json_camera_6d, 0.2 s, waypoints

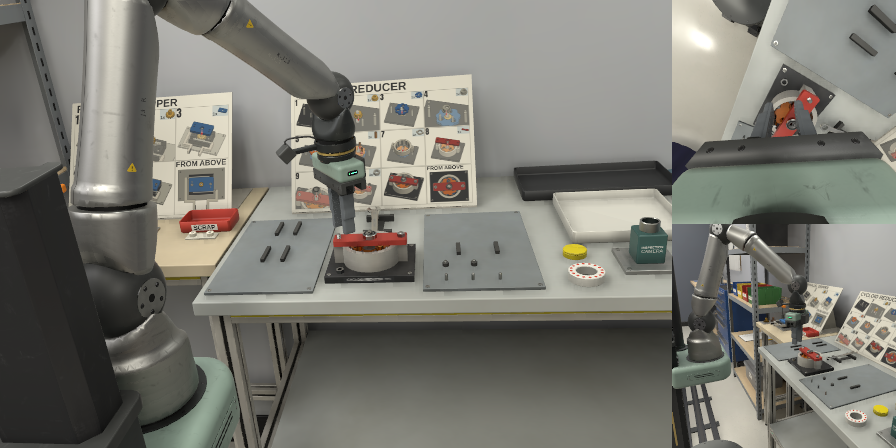R 13 -2 1081, 10 92 39, -44 -31 84, 29. Base. Camera 518, -10 -92 -39
{"arm": {"position": [0.013, -0.002, 1.081], "rotation": [-0.895, 0.255, -0.367, -0.435, -0.312, 0.844], "gripper": 0.029}, "base": [0.000, 0.000, 0.000]}

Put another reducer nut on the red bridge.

{"arm": {"position": [0.003, 0.013, 1.083], "rotation": [-0.776, 0.317, -0.546, -0.623, -0.248, 0.742], "gripper": 0.029}, "base": [0.000, 0.000, 0.000]}
